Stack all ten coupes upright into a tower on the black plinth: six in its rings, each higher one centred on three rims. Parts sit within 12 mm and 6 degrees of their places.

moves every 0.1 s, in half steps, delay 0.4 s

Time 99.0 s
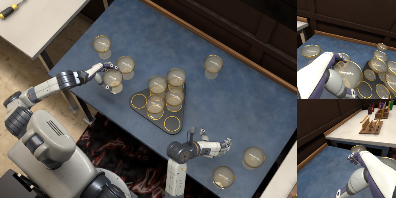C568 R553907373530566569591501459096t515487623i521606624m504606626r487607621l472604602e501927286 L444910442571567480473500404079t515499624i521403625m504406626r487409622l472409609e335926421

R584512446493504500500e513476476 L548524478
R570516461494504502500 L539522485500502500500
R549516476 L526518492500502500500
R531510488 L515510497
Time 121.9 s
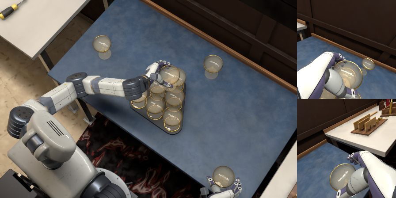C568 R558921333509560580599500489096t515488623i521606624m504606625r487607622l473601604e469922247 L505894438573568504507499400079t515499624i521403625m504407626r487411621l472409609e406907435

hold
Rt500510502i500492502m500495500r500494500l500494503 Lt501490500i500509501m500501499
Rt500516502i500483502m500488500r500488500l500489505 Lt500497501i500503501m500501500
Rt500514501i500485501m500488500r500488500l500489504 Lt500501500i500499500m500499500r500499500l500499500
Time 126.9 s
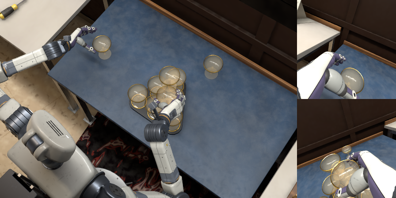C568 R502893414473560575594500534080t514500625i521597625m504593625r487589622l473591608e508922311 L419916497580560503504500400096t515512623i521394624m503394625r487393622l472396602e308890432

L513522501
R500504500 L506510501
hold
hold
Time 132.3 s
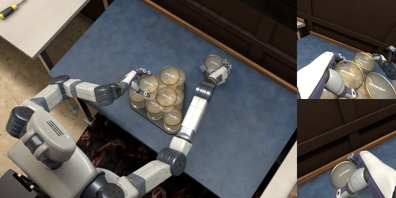C568 R556925466481560578597500524096t515487623i521606624m504606625r487607622l473601604e505906349 L483896429578562494493499400080t515502625i521405625m504408626r487411622l472409609e384917437

Rt500514501i500488501m500488500r500488500l500489505 Lt500497501i500503501m500501500
Rt500511502i500488501m500488500r500489500l500488504 Lt500501500i500499500m500499500r500499500l500499500
Rt500500501i500501500m500488500r500489500l500495502 Lt500503500i500497500m500496500r500496500l500497499
Rt500502501i500497501m501500500r500497500l499504499 Lt500504500i500495500m500494500r500494500l500495498
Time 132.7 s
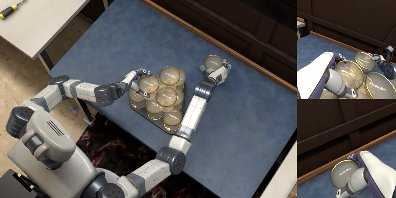C568 R556926467481560578597500524096t515489623i521605625m504605625r487605622l473599605e504906349 L482897429578562494493499400080t515501625i521405625m504408626r487411622l472409609e384917437

Rt500505501i500494501 Lt500509498i500490499m500488500r500487500l500490495
Rt500513503i500492501m500502500 Lt500508498i500493499m500490500
Rt500514503m500498500 Li500497499r500492500l500493496
Ri500493501m500497500r500499500l500501500 Lt500501500r500495500l499494497
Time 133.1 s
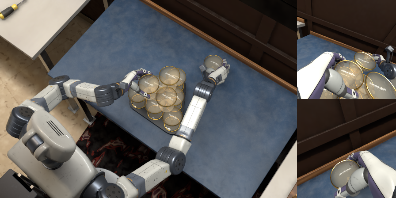C568 R556926467481560578597500524089t515493624i521601625m503593626r487591622l473589609e504906349 L482897429578562494493499400087t515505625i521401625m504405626r487408622l472407608e384917437

Rt500511502i500490502 Li500501500
R502498499t500510502
R500490500 L498496501
R498478497 L494490502
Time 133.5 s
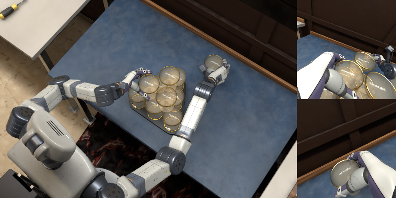C568 R556926467481560578597500524087t515496625i521600625m504596625r487592622l472593608e504906349 L482897429578562494493499400096t515513623i521394624m504394626r487394622l473399604e384917437

R493458493e511498488 L487482502
R489438484e516498481 L480476502
R481416477e517498479 L471468508501500502500
R474406469e517498479 L461464517
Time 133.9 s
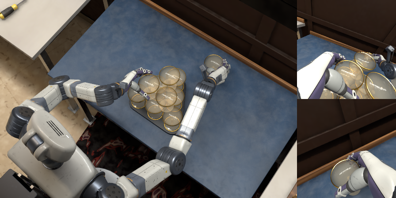C568 R556924467481560578597500524087t515496625i522600625m504595625r487592622l472593608e505906349 L482896429578562494493499400096t515512623i521394624m504394626r487393622l472396602e384917437

R467400467499502498500e518496480 L449468528500500503500
R464398466 L443474537500500503500
R460396464 L440482547e436484523
R458398464t501509501i499489501 L441488551501500502500e423484522
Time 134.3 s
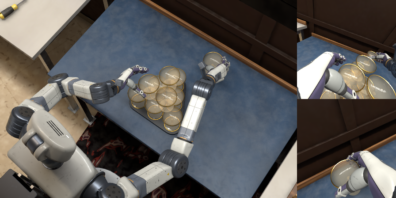C568 R553912463481560578597500524087t515496625i522600625m504595625r487592622l472593608e507906346 L478891430578562494493500400096t515512623i521394624m504394626r487393622l472396602e383915438

R452402463 L439492552
R448406463498500501500 L441490551
R442408462 L442488553
R435414460i499494501 L442490553
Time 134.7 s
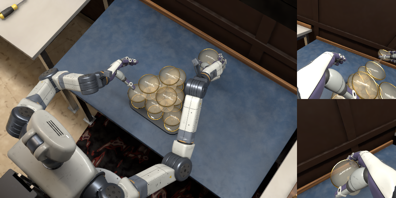C568 R545889455483560578597499522086t515496625i521599625m504595625r487592622l472593608e511904343 L465886440577563495493500400096t515512623i521394624m504394626r487393622l472396602e370911444

R427424458500500500500e507480510 L441492551501500502500
R419434454e504484509 L439496550e412476496
R412450451500500500500e499492508 L443498544
R406468449t500511501i500491501m500497500r500498500l500498501e492500510 L449500538
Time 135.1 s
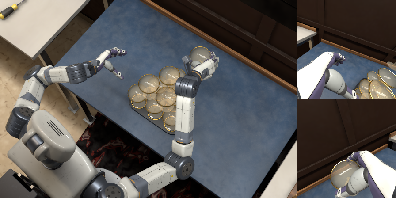C568 R534871447483561578598499522083t515497625i521596625m504594625r487592622l472593608e513900344 L453884450577564494493500400096t515512623i521394624m504394626r487393622l472396602e354909445

R402488447500500500500e487514506 L459500531
R404504450e485518506 L468500525
R417516458e483520504 L479498515
R432524465500500503500e484522501 L487500509
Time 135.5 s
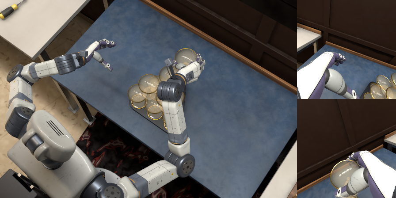C568 R519861439484560578598499521083t515497625i521597625m504594625r487592622l472593608e513898345 L443883458577564494493500400096t515512623i521394624m504394626r487393622l472396602e341905444

R457524477 L493500505
R476520487
R491512497
hold
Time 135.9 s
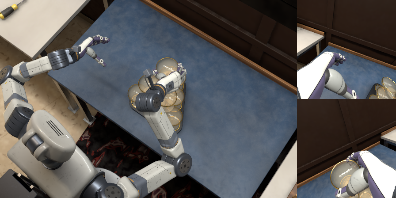C568 R500862428484560578598499520082t514497625i521596625m504593625r487590622l472591609e510903346 L437883463577564495493500400096t515512623i521394624m504394626r487393622l472396602e330902442

hold
hold
hold
R500502500497500500500
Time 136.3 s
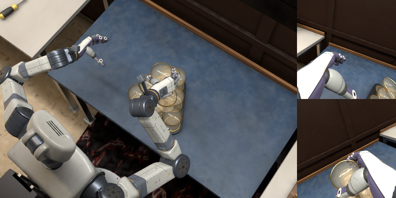C568 R497865427484560578598500520082t514497625i521596625m504593625r487590622l472591609e508905346 L436883463577564495493500400096t515512623i521394624m504394626r487393622l472396602e330902441

R501506502
R502512503496500501500
R504516502496500501500
R503516500
R500514500
R499510498
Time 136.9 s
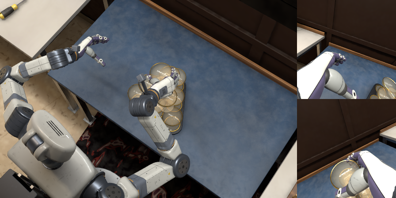C568 R497866427484561577598500521082t514497625i521596625m504593625r487590622l472591609e508905346 L436883463577564495493500400096t515512623i521394624m504394626r487393622l472396602e330902441

R500506500t501508501i500493501
Rt500503500i500498500m500499500
Rt500499500i500501500m500501500r500501500l500501500
Rt500497500i500503500m500504500r500504500l500503499
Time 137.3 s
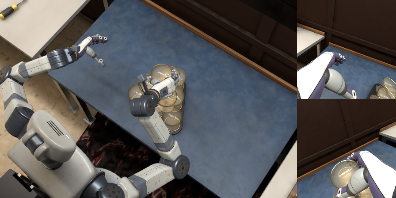C568 R497869427483562576598501521082t514497625i521596625m504593625r487590622l472591609e508906345 L436883463577564495493500400096t515512623i521394624m504394626r487393622l472396602e330902441

Rt500496500i500503501m500506500r500506500l500505498
Rt501493499i500509499m500512500r500512500l500510495
Ri500507499r500510500
Rr500508500l500507496
Rr500505499l499506497
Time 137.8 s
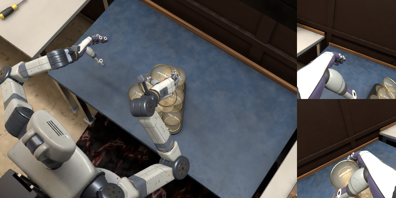C568 R497869427483562576598501521089t514494624i521599625m504596625r487593622l472593608e508907344 L436883463577564495493500400096t515512623i521394624m504394626r487393622l472396602e330902441

Ri500499500l499506497
hold
hold
hold
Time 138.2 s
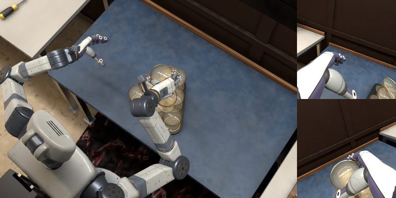C568 R497869427483562576598501521096t515488623i521606624m504606626r487605622l473599605e508907344 L436883463577564495493500400096t515512623i521394624m504394626r487393622l472396602e330902441

hold
R499500498
R501492494
R505482489
R519466485502500499500
R536456482503500500500
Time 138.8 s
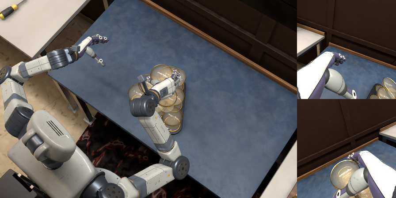C568 R497869427483562576598501521096t515488623i521605624m504606625r487607621l472604602e508907344 L436883463577564495493500400096t515512623i521394624m504394626r487393622l472396602e330902441

R566454490503500500500
R592460502504500499500
R605474514504500499500e529480472
R610482518e528480473
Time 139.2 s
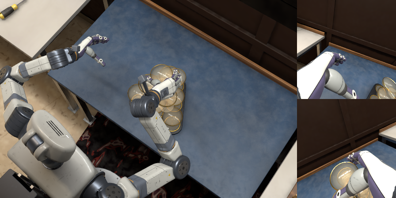C568 R498866425484562577598500521096t515488623i521605624m504606625r487607621l472604602e509905345 L436883463577564495493500400096t515512623i521394624m504394626r487393622l472396602e330902441

R610488521e524480478
R613490519
R614492516500500500500
R614494513497500500500
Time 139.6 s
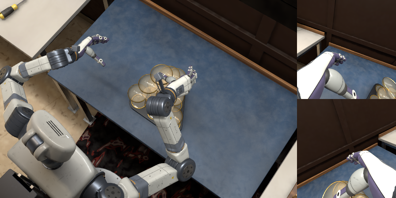C568 R517858426483560578598500521096t515488623i521605624m504606625r487607621l472605602e516899340 L436883463577564495493500400096t515512623i521394624m504394626r487393622l472396602e330902441

R611498513496500498500
R607500513496502498500
R594500512496502498500
R578500511496502498500
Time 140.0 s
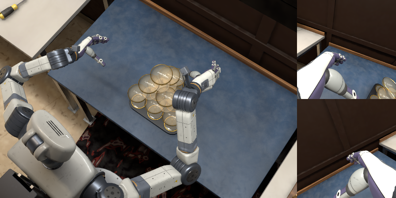C568 R540856429482560578598500522096t515488623i521605624m504606625r487607621l472605602e520894338 L436883463577564495493500400096t515512623i521394624m504394626r487393622l472396602e330902441

R556500507
R535500505
R516500501499500498500
R504498502
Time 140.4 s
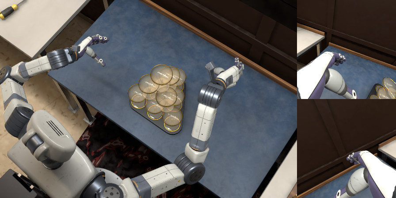C568 R560856432483563576598500522096t515488623i521605624m504606625r487607621l472605602e523887338 L436883463577564495493500400096t515512623i521394624m504394626r487393622l472396602e330902441

hold
hold
hold
hold
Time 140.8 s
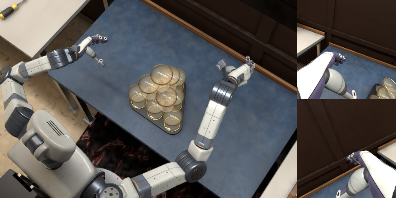C568 R567856432483564575598500522096t515488623i521605624m504606625r487607621l472605602e523885339 L436883463577564495493500400096t515512623i521394624m504394626r487393622l472396602e330902441

hold
hold
hold
hold
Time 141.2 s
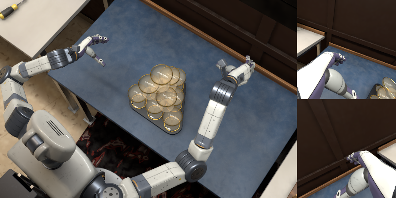C568 R567855433484564575598499522096t515488623i521605624m504606625r487607621l472605602e523885339 L436883463577564495493500400096t515512623i521394624m504394626r487393622l472396602e330902441

hold
hold
hold
hold
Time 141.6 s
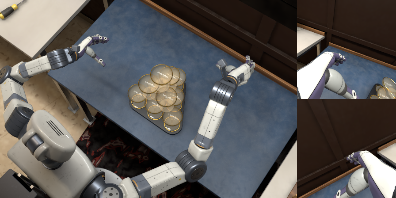C568 R567855433484564575598499522096t515488623i521605624m504606625r487607621l472605602e523885339 L436883463577564495493500400096t515512623i521394624m504394626r487393622l472396602e330902441

hold
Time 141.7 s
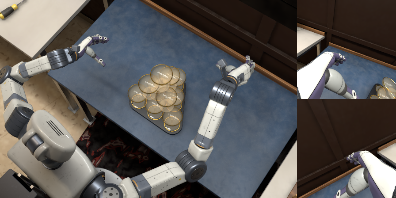C568 R567855433484564575598499522096t515488623i521605624m504606625r487607621l472605602e523885339 L436883463577564495493500400096t515512623i521394624m504394626r487393622l472396602e330902441

hold
hold
hold
hold
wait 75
done
